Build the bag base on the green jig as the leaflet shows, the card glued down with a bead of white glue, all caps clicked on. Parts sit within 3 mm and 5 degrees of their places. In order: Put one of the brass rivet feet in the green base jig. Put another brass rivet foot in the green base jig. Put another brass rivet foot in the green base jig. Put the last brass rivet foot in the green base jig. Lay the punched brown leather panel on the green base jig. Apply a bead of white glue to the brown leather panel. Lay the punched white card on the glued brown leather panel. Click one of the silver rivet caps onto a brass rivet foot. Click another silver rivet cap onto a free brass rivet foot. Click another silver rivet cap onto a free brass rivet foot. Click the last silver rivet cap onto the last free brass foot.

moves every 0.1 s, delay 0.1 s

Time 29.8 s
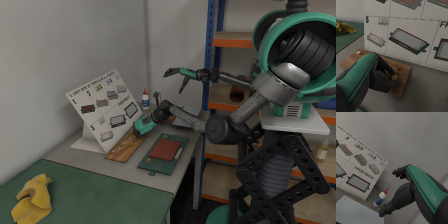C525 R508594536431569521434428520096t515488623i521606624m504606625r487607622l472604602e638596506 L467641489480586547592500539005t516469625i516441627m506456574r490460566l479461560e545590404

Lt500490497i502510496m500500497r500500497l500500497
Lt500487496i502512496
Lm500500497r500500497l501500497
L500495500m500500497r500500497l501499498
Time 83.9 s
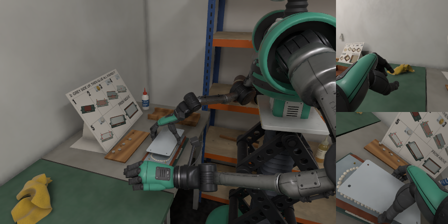C525 R496634460492600496405493531096t515477617i521594623m503596623r487592621l472614595e592597506 L474615381432557546573558536014t515473624i515433626m507456574r490460566l479461560e577560318

hold
hold
R499501494
R498503487
R498503484500500501500
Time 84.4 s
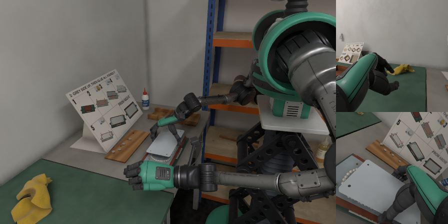C525 R496634458492600496405493531096t515477617i521594623m503596623r487592621l472614595e591598505 L474615381432557546573558536014t515473624i515433626m507456574r490460566l479461560e577560318

R498502486
R499502490
R500503496
hold
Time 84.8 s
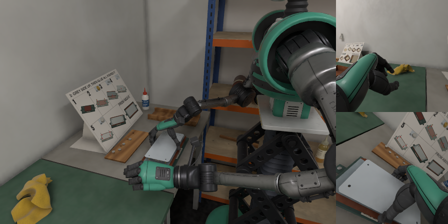C525 R495636452491599496405493531096t515477617i521594623m503596623r487592621l472614595e590598500 L474615381432557546573558536014t515473624i515433626m507456574r490460566l479461560e577560318

R500501500
hold
hold
R500499499
hold
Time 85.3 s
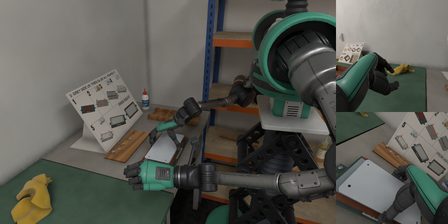C525 R495636452491599496405493531096t515477617i521594623m503596623r487592621l472614595e590598500 L474615381432557546573558536014t515473624i515433626m507456574r490460566l479461560e577560318

hold
hold
Rm501503500r500503500
Ri500503500
Rr501503500
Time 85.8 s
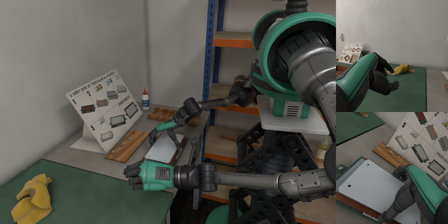C525 R495636452491599496405493531096t515477617i521594623m504598623r487594621l472614595e590598500 L474615381432557546573558536014t515473624i515433626m507456574r490460566l479461560e577560318

Rm500503500r500503500
Ri500503500
Ri500500501m500503500r500503500
Rm500503500r500503500
Ri500499501
Rm500503500r500503500
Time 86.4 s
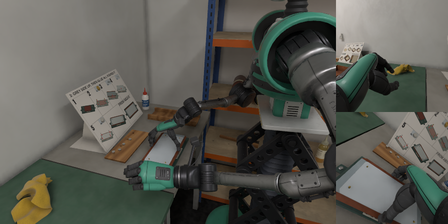C525 R495636452491599496405493531096t515477617i521598624m504602623r487599622l472614595e590598500 L474615381432557546573558536014t515473624i515433626m507456574r490460566l479461560e577560318

hold
Rm500502500r500503499
Ri500501500
R501499500m500501500r500503499
R507497497m500501500
R515495494m500501500r500503499
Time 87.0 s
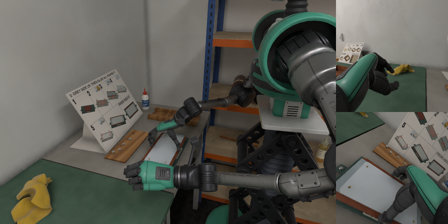C525 R496636451491599496405493531096t515477617i521599624m504606623r487604620l472614595e590598500 L474615381432557546573558536014t515473624i515433626m507456574r490460566l479461560e577560318

R523497490m500501500
R528500489m500501500
R523503491e512503502
R514506495m500501500
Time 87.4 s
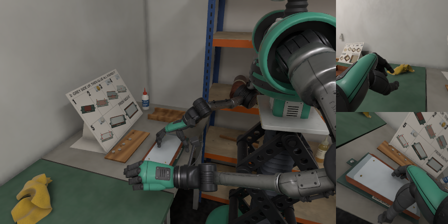C525 R506635447490599496405492531096t515477617i521599624m504607623r487606620l472614595e596600500 L475615381432557546573558536014t515473624i515433626m507456574r490460566l479461560e577560318

R506508497
R501507499500500500500
R500506500
Rm501499501
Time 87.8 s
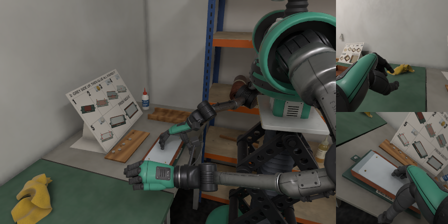C525 R507637446489599496406491532096t515477617i521599624m504608623r487606620l472614595e598600500 L475615381432557546573558536014t515473624i515433626m507456574r490460566l479461560e577560318

R500505500
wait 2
Lt500504501i500495501
Lt499516502i499482502
Lt500529501i500472500
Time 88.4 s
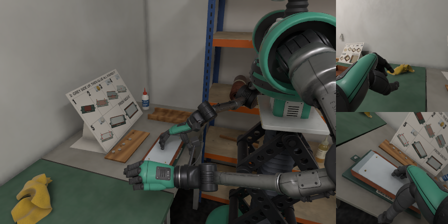C525 R507637446488599497406490532096t515477617i521599624m504608623r487606620l472614595e598600500 L475615381432557546573558536022t515478625i515426627m506456575r490460566l479461560e577560318

Lt500533498i500470497
Lt501525497i501479496
hold
Ri501499500
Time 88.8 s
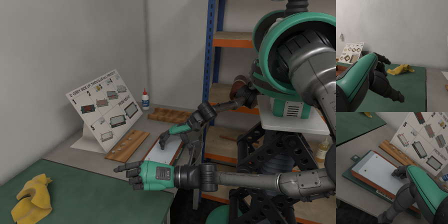C525 R507637446488599497406490532096t515477617i521599624m504608623r487606620l472614595e598600500 L475615381432557546573558536071t515511623i515396624m506456575r490460566l479461560e577560318

hold
Li500499500
hold
Ri499499500
L499500501t500495501i500506502
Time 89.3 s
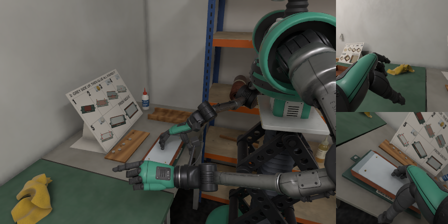C525 R507637446488599497406490532096t515477617i522598624m504608623r487606620l472614595e598600500 L475615381432557546573558536073t515512623i515394623m506456575r490460566l479461560e577560318

R500496501 L496502507498500498500t500488502i500512502
R500484502 L492505516496501495500t500485501
R496474512498500501500 L488508527494502492500t500487497i500511498
R494471527497502506500m500501500 L485510537491503489500t500489491i500510491
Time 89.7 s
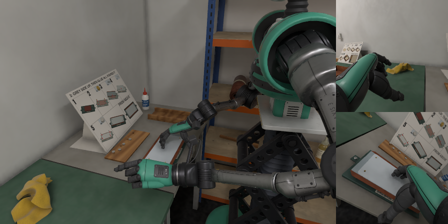C525 R507633447489599496405491531096t515477617i521597624m505607624r487606620l472614595e597600501 L472616386435562544576556533054t515499625i515406626m506456575r490460566l479461560e574564320

R492477541496503510500 L483511543490503488500t500488484i500512486
R491486550495503512500e520493540 L482512546489504487500t500491486i501511485
R490492553495504513500m500501500e523490542 L482513546489504486500t501490490i502510490
R489493554494504514500 L482513546489504486500t501489496i501510496
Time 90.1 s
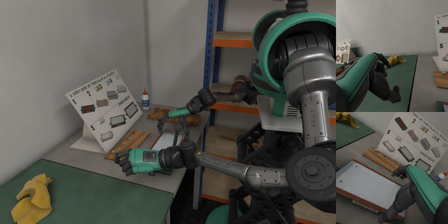C525 R503624465474596491409479536096t515477617i521597624m505608624r487606620l472614595e606597516 L466622404450578537586546521031t516485609i516422610m506456575r490460566l479461560e561574330

R490494553495504514500 L482513545489504486500t501490498i501509499
R490494553495504513500m500501500 L482513545489504487500t500497500i500505500
R490493553495504513500 L482513546490504487500i501504500e462513544
R490493553495503514500 L481513547490504487500i500502500
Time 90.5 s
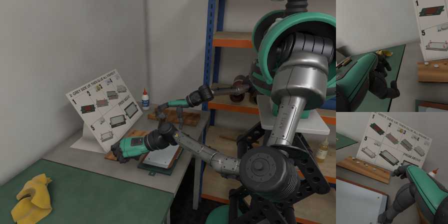C525 R499622484458590486416467543096t515477617i521597624m505609624r487606620l472614595e614593526 L460628421465590527594533511017t517475606i517431608m506456575r490460566l479461560e549580342

R490494553495503514500m500501500e519487517 L481513546489504487500t500498500
R490495553494504513500e516490511 L482513546489503487500t501496500
R490494552494504513500e514496503 L482513545490503487500t501497499i501504499m500501499l500500499
R490494552495504514500e512502494 L483512542491503488500t500500499i500501500m500501500l500499500
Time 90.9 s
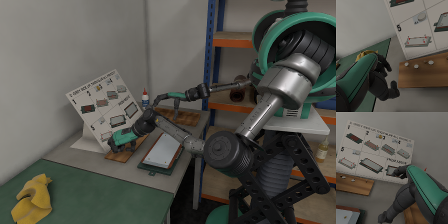C525 R495619507440578482426455549096t515477617i521597624m504610624r487606620l472614595e622587534 L453635441484598513599515502016t517475607i517433608m506456575r490460566l479461560e535583365

R490494551495504513500 L487510534492503491500t500500499i500499500l500499500
R490494548495504513500m500501500 L491507524494502494500t500499500i500498500l500500501
R493496539496504511500 L495504512497501496500i500499500
R496498528497503507500 L498501504
